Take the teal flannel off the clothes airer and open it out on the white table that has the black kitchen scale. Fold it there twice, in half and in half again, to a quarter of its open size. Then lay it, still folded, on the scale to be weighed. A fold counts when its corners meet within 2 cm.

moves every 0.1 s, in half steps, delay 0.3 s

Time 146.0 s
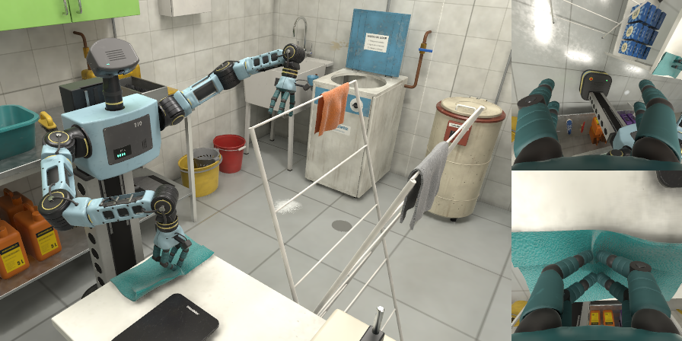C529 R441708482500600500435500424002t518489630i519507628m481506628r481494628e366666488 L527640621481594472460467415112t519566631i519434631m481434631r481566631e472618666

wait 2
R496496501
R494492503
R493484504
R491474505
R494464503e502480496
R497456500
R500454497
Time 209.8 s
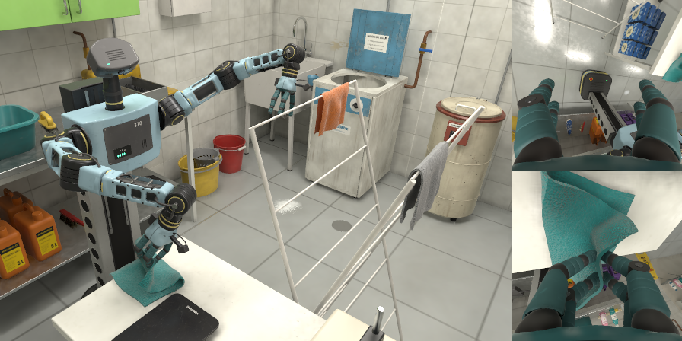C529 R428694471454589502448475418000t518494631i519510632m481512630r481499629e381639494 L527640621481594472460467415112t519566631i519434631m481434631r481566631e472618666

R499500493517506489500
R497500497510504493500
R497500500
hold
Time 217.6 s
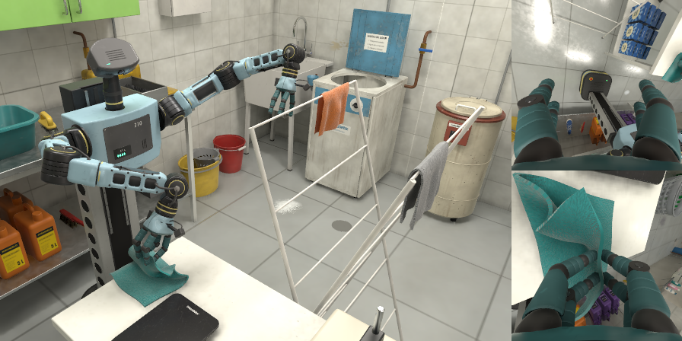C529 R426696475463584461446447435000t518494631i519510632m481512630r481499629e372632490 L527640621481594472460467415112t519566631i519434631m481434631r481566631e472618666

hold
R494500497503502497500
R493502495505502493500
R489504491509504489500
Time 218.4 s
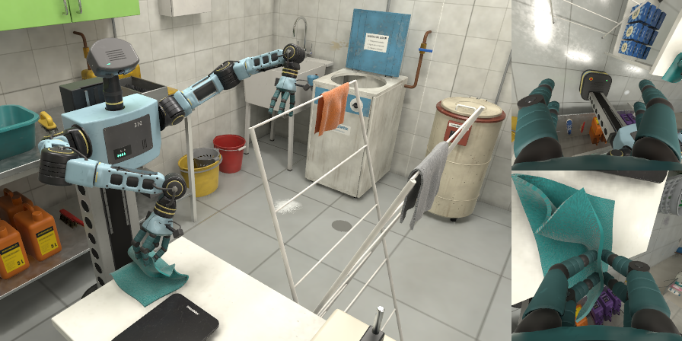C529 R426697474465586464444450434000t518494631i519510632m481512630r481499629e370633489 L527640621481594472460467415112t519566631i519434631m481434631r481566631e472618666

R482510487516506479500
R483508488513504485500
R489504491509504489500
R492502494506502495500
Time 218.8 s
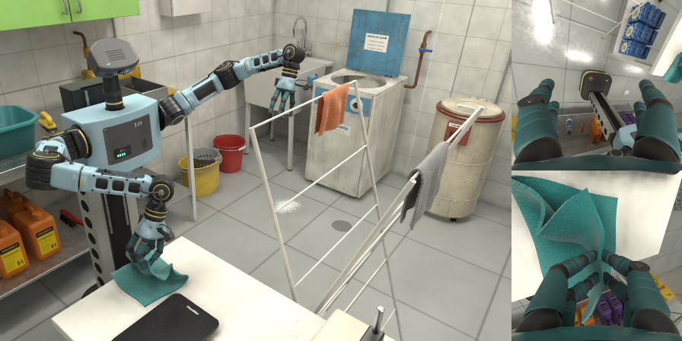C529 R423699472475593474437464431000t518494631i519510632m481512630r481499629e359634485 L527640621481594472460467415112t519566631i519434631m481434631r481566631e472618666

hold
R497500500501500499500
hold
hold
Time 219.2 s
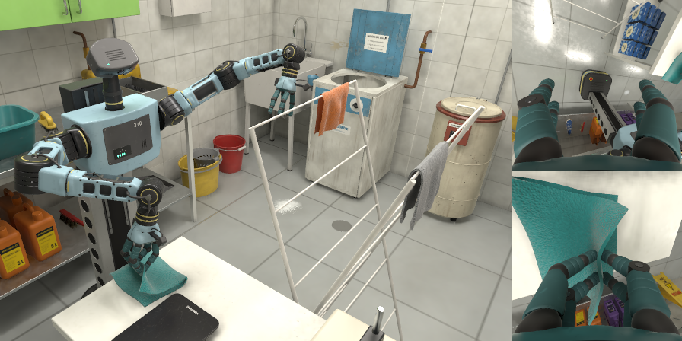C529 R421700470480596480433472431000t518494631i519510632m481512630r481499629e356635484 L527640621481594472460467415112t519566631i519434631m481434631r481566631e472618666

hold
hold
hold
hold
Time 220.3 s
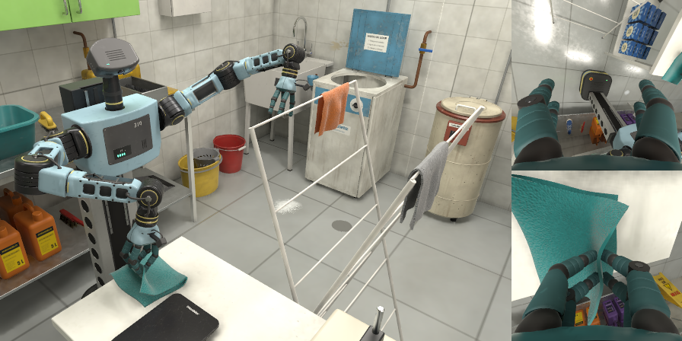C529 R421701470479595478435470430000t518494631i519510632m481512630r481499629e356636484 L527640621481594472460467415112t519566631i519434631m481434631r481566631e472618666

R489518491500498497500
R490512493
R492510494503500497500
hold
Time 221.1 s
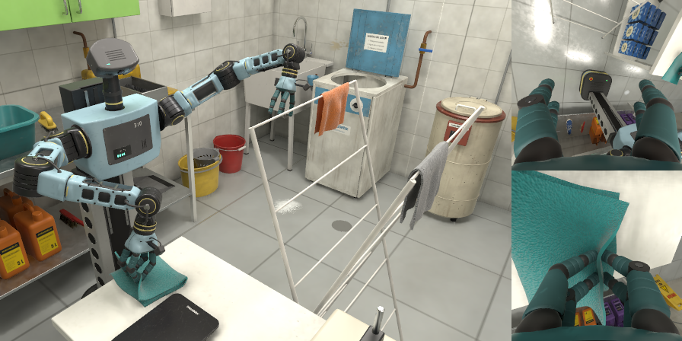C529 R419706468479595477437469429000t518494631i519510632m481512630r481499629e356637484 L527640621481594472460467415112t519566631i519434631m481434631r481566631e472618666

Ri500479489r500514492
R496498498504500496500t500506496i500487493m500490495r500506496
R494498497506500495500t500492500i500502498m500502500r500489501
R493498495509500492500t500483500i500512499m500511501r500478502
R493496495509500492500t500482501i500514500m500512501r500477502
R492496494509500492500m500510501
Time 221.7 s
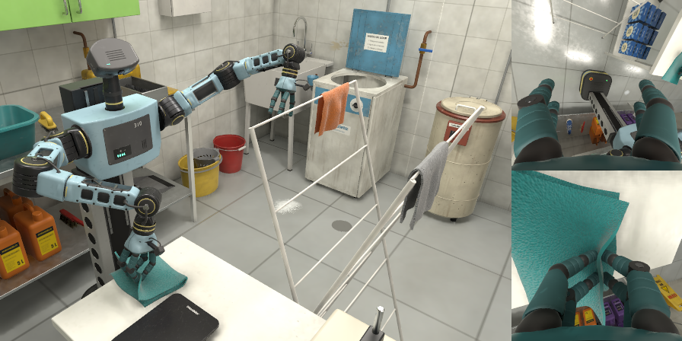C529 R419706468480596478436471429001t518494630i519511631m481513630r481499629e354637483 L527640621481594472460467415112t519566631i519434631m481434631r481566631e472618666

R492496494509500492500t500495500m500504500r500493500
R492498494509500492500t500499500i500502500
R492496494510500490500
R493492495507500490500
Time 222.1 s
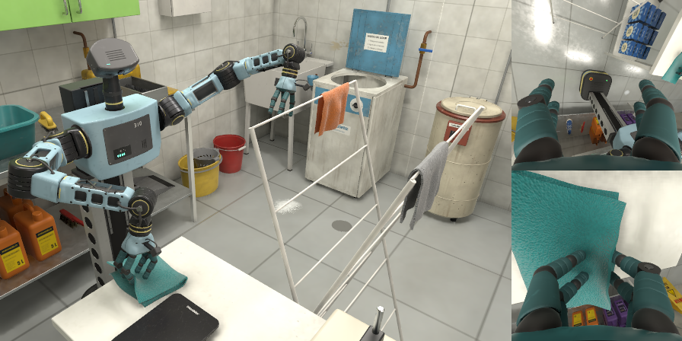C529 R418706467484597483435476428029t518476631i519522631m481523631r481478631e352638483 L527640621481594472460467415112t519566631i519434631m481434631r481566631e472618666

R494484497506500492500
R496474498503498497500
R496464501501494499500t500498500i500503500m500503500r500497500
R497460506499486501500
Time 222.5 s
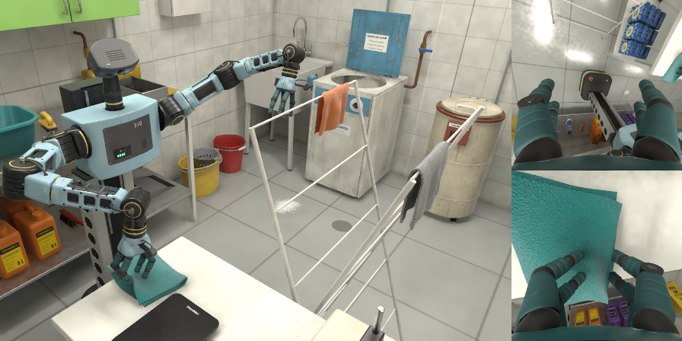C529 R418705466489599488434484426033t518475631i519524631m481524631r481476631e348638482 L527640621481594472460467415112t519566631i519434631m481434631r481566631e472618666

R498462510496478501500t500498500m500503500
R498470513493466501500
R497478514493458501500e490490501
R494484514494454500500e487490501
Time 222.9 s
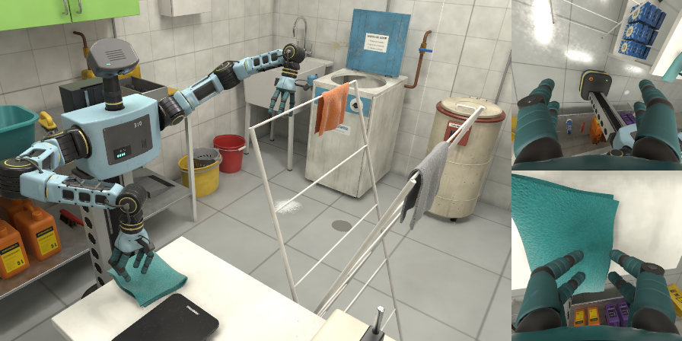C529 R417699466491599488438485423036t518474631i519526631m481526631r481474631e346637482 L527640621481594472460467415112t519566631i519434631m481434631r481566631e472618666

R494488514496456501500
R495490515496454501500
R495488515494452500500
R495488515494452500500
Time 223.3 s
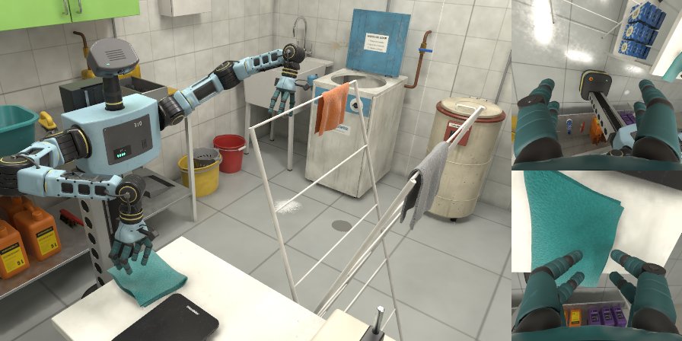C529 R417696468494598482457482412038t518473631i519527631m481527631r481473631e343635483 L527640621481594472460467415112t519566631i519434631m481434631r481566631e472618666

R495488515496452498500
R495488515494452500500
R494488514494450500500
R494488514494450500500
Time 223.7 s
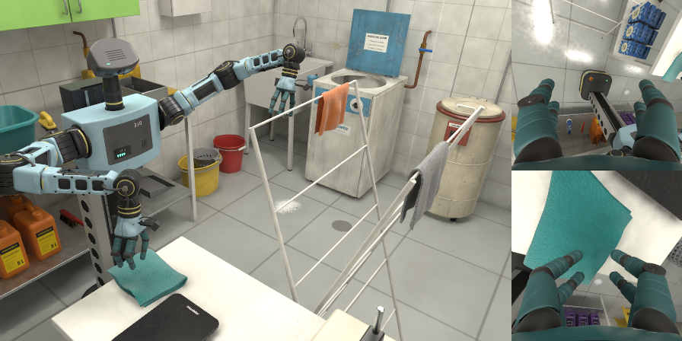C529 R417694470498598479479479405038t518473631i519527631m481527631r481473631e341635483 L527640621481594472460467415112t519566631i519434631m481434631r481566631e472618666

R492488515496450501500e477498502
R494488517496452501500e480498502
R495488515494452500500e479496503
R495490515496452498500
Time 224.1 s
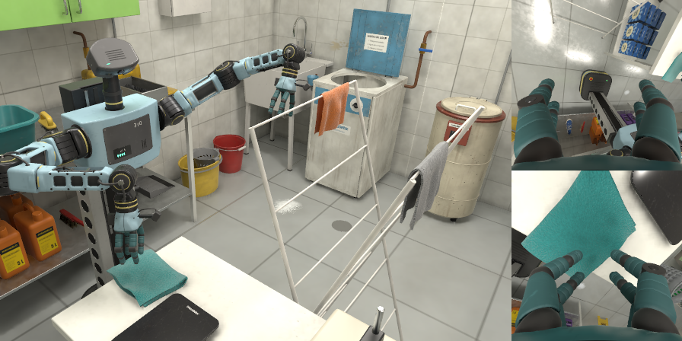C529 R416692473506597476510475404038t518473631i519527631m481527631r481473631e336636483 L527640621481594472460467415112t519566631i519434631m481434631r481566631e472618666

R494490514496454498500
R494488514496454501500
R495488513496454501500
R495490513496454501500
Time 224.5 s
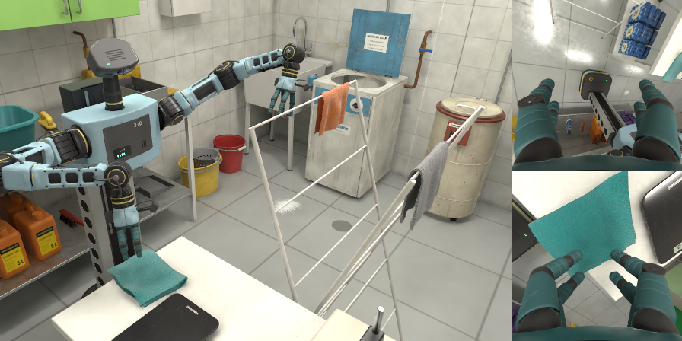C529 R416690475512596475533473410038t518473631i519527631m481527631r481473631e333635483 L527640621481594472460467415112t519566631i519434631m481434631r481566631e472618666

R495490513496458498500
R495492510496468498500
R497494508497478500500
hold
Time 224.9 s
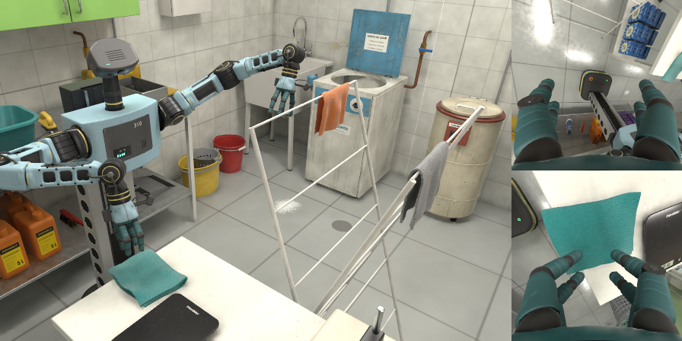C529 R416689477518596477556471423038t518473631i519527631m481527631r481473631e329636484 L527640621481594472460467415112t519566631i519434631m481434631r481566631e472618666

hold
hold
hold
R493512507497500497500t500496500i500504500m500504500r500496500
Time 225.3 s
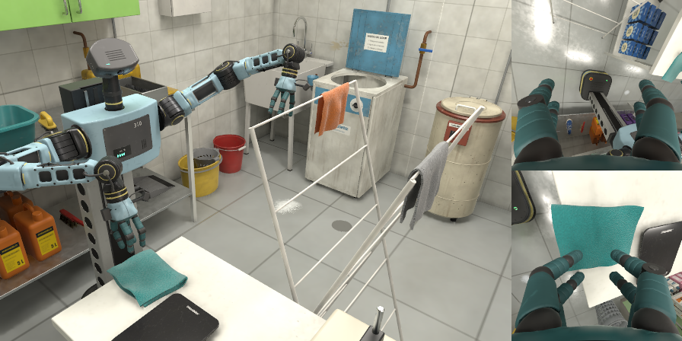C529 R415688479522595478567469433038t518473631i519527631m481527631r481473631e327637484 L527640621481594472460467415112t519566631i519434631m481434631r481566631e472618666

R485526514495502494500
R475554526489502488500
R465574535485504484500
R460586542482504481500
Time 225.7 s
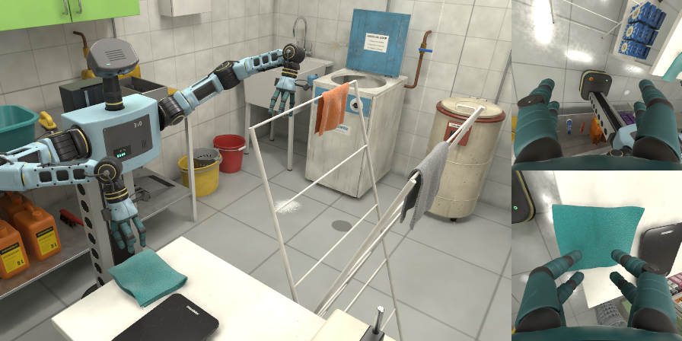C529 R415688479522595477567468433041t518471631i519528631m481529631r481472631e327637484 L527640621481594472460467415112t519566631i519434631m481434631r481566631e472618666

R462586544482504481500
R470574536486502485500
R481562526490502490500
R488548514e501506501
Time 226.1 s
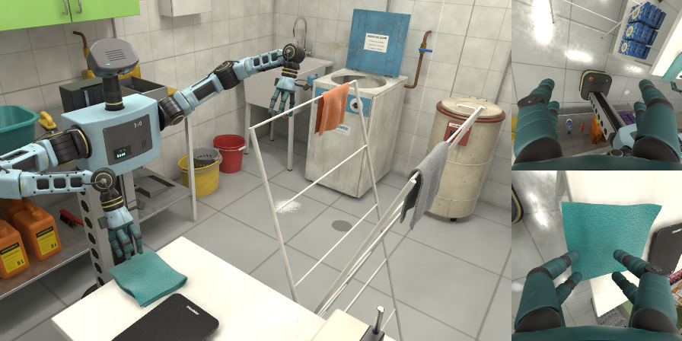C529 R410700484530590469562457435045t518469631i519531631m481531631r481469631e320643485 L527640621481594472460467415112t519566631i519434631m481434631r481566631e472618666

R493538507
R496524501
Rt500505500i500495500m500495500r500505500
hold
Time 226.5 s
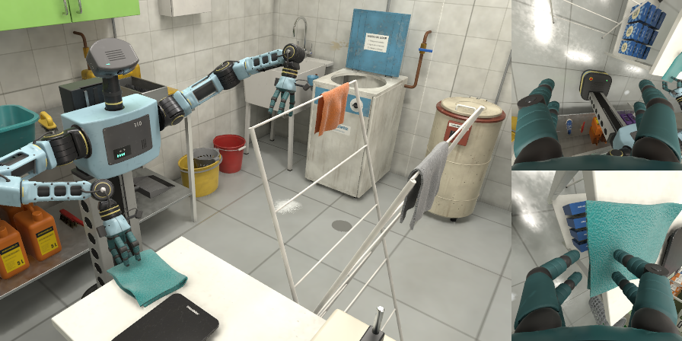C529 R407711488534587463559450437045t518469631i519531631m481531631r481469631e317647486 L527640621481594472460467415112t519566631i519434631m481434631r481566631e472618666

Rt500505500r500505500
R500498500t500505500i500495500m500495500r500505500
R500498497t500505500i500495500m500495500r500505500
R502498496t500505500i500495500m500495500r500505500
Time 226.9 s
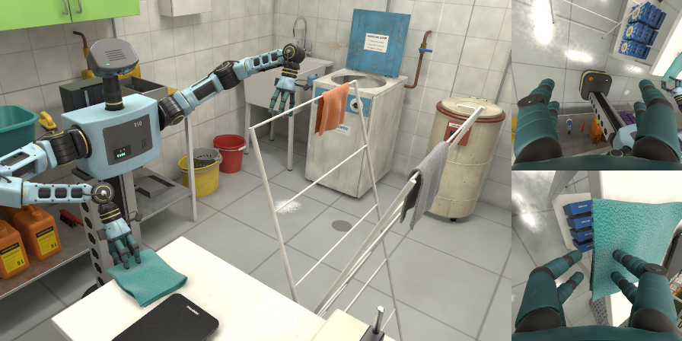C529 R407713488534586463559450437040t518473631i519529631m481529631r481473631e317647486 L527640621481594472460467415112t519566631i519434631m481434631r481566631e472618666

R502498496t500505500i500495500m500495500r500505500
R503498494t500504500i500494500m500495500r500505500
R503496494t500505500i500489500m500489500r500505500
R503496494t500504500i500494500m500495500r500505500
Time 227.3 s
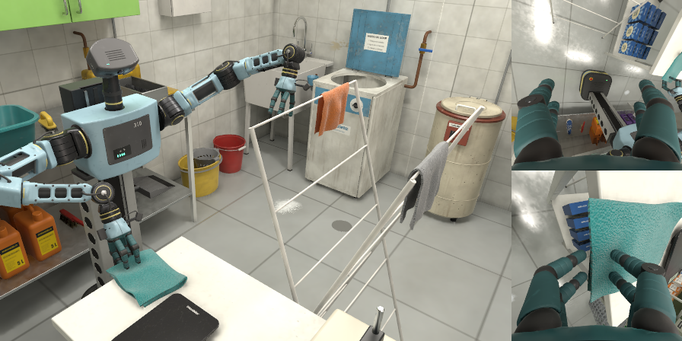C529 R407712488535586463559450437029t518480631i519525631m481525631r481479631e317647486 L527640621481594472460467415112t519566631i519434631m481434631r481566631e472618666

R503498494t500505500i500494500m500494500r500505500
R502498496t500506499i500493499m500493499r500505500
R503498494t500506499r500505500
R503496494t500507499i500497499m500494499r500505500
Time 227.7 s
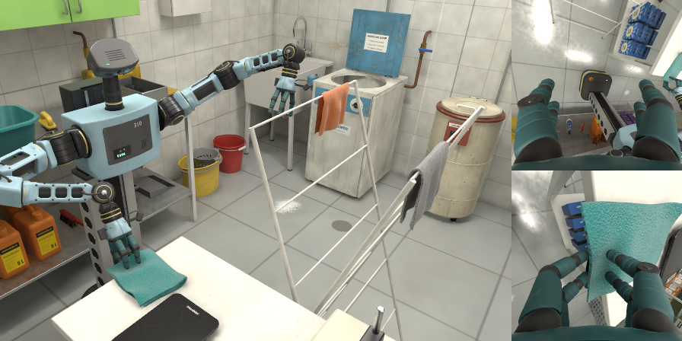C529 R408712487534586463559450437021t518483632i519521632m481520632r481484631e318646486 L527640621481594472460467415112t519566631i519434631m481434631r481566631e472618666

R503496494t500501500m500494500r500505500
R503496494r500505500
R506498495t500500499m500494500r500505500
R504498496i500498499m500493499r500506500
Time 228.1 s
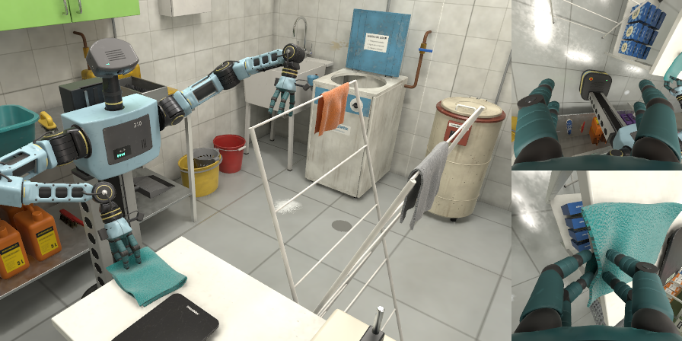C529 R409711486534586463559450437018t518487632i519521632m481515631r481490631e318646485 L527640621481594472460467415112t519566631i519434631m481434631r481566631e472618666

R504498496m500493499r500506499
Rm500492499r500507499
Rt500503499i500496499m500494497r500506497
Rt500508497i500488496m500486494r500514493
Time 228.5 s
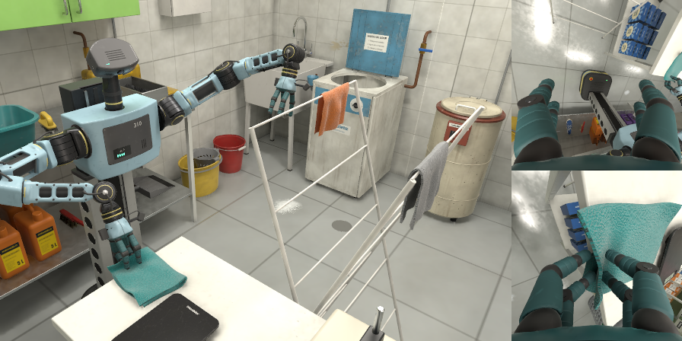C529 R410710486534587463559450437018t518485631i519519631m481513632r481492632e319646485 L527640621481594472460467415112t519566631i519434631m481434631r481566631e472618665

Rt500512495i500481493m500479490r500521489
Rt500514494i500479491m500477488r500522487
Rt500512495i500480492r500522488
hold
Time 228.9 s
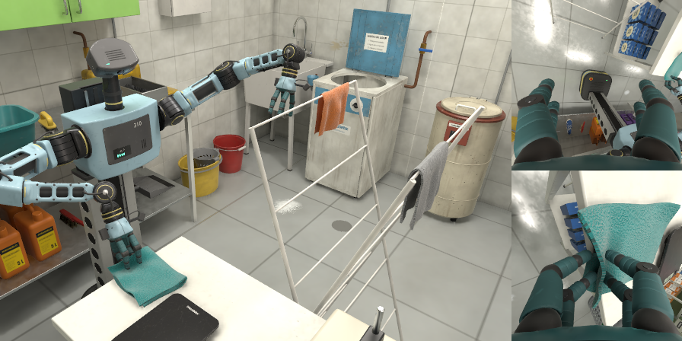C529 R410710485534586463559450437015t519487630i519518631m481512632r481493632e319646485 L527640621481594472460467415112t519566631i519434631m481434631r481566631e472618665

Rm500478489
hold
hold
Rt500506497i500486494m500480490r500519489
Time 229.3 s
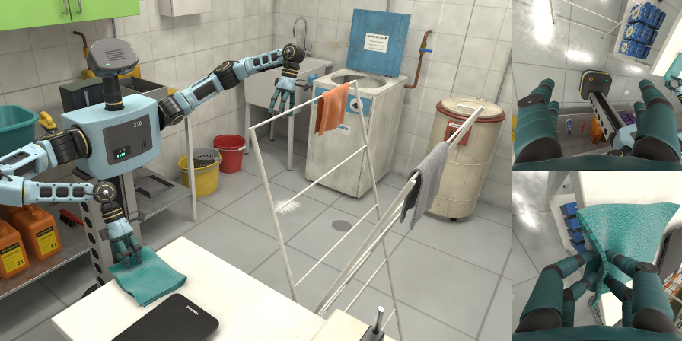C529 R410710485534586463559450437013t519488630i519517631m481511632r481493632e319646485 L527640621481594472460467415112t519566631i519434631m481434631r481566631e472618666

R499500499t499500500i500493498m500490495r500507495
Rt500490502i500504501m500505499r500491499
R499500501m500507499r500489499
R497500503t500485502i500512502m500514500r500482500
R494498505t500493501i500509501m500509500r500490500
R494500505t500492500i500512500m500510500r500490500
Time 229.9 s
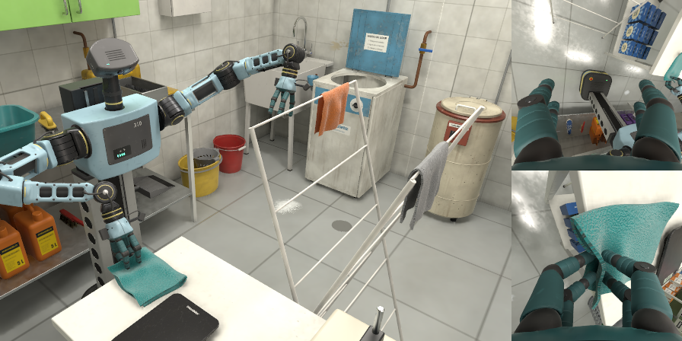C529 R410710485534586463559450437009t518488630i519514630m481511631r481491631e319646485 L527640621481594472460467415112t519566631i519434631m481434631r481566631e472618666

R493500507t500496500i500506500
R493502507t500494500i500505500m500506500r500493500
R491504505t500495500i500504500m500506500r500494500
R491504505t500495500i500505500m500505500r500494500
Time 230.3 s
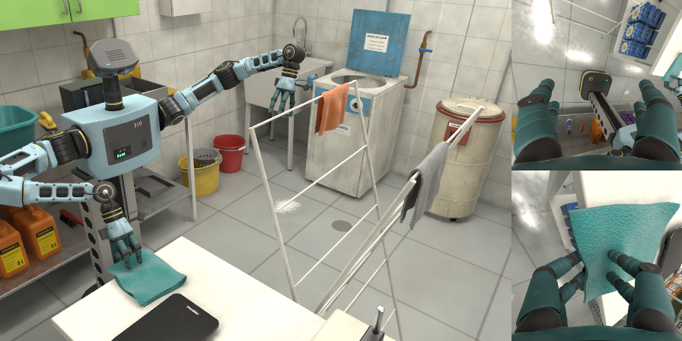C529 R410710486534587463559450437032t519476631i519524631m481523631r481477631e319646485 L527640621481594472460467415112t519566631i519434631m481434631r481566631e472618666

R493504504t500495500i500506500m500506500r500494500
R494504505t500495500i500505500m500505500r500495500
R494504505t500496500i500505500m500505500r500495500
R493504507i500503500r500497500
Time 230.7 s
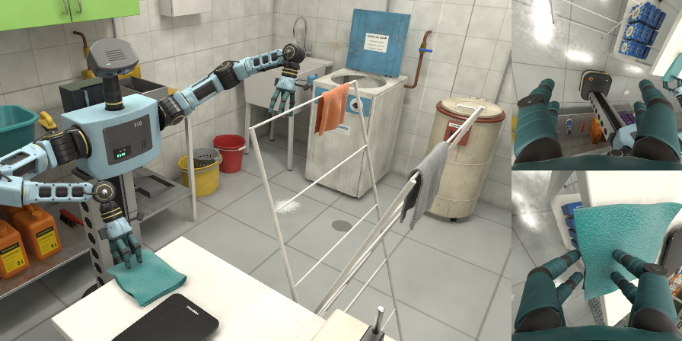C529 R409711487534587463559450437044t519470631i519530631m481530631r481470631e318646485 L527640621481594472460467415112t519566631i519434631m481434631r481566631e472618666

R493504507
R494506505495500494500
R494508505488500490500
R493510504484500485500
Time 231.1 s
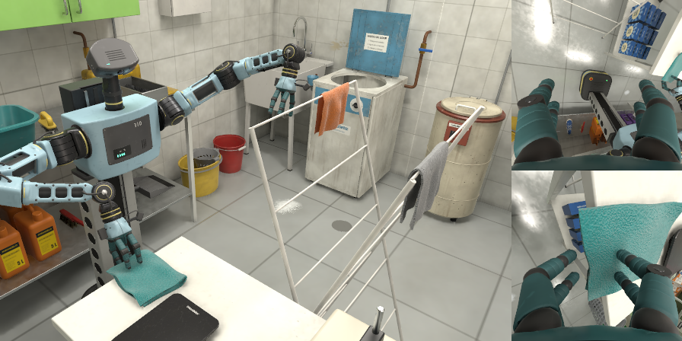C529 R408712488534587463559450437054t519465631i519535631m481535631r481465631e318647486 L527640621481594472460467415112t519566631i519434631m481434631r481566631e472618666

R494512505482500484500
R497510500484500482500
R500510500485500484500
R501506499489500488500
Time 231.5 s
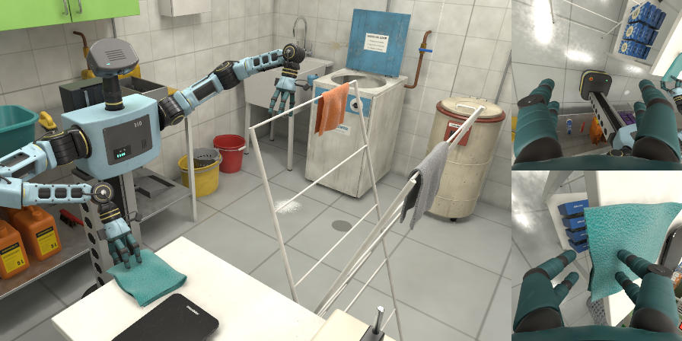C529 R407713488538583459557444439055t519464631i519536631m481536631r481464631e317648486 L527640621481594472460467415112t519566631i519434631m481434631r481566631e472618666

hold
hold
hold
hold
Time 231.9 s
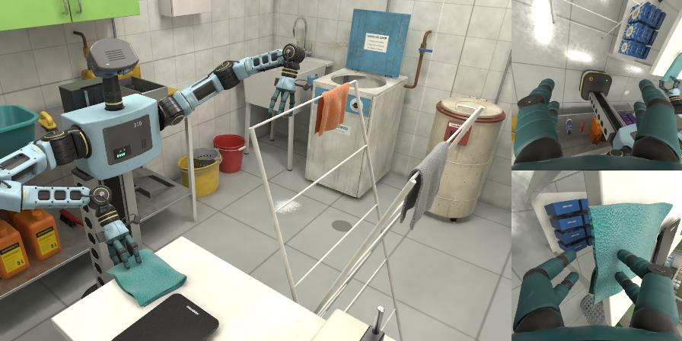C529 R407714488545575452551434445055t519464631i519536631m481536631r481464631e315650487 L527640621481594472460467415112t519566631i519434631m481434631r481566631e472618666

hold
R502498496
R505498493t500505500i500495500m500495500r500505500
R509498489
R510498488t500505500i500495500m500495500r500505500
R507498490t500505500i500495500m500495500r500505500
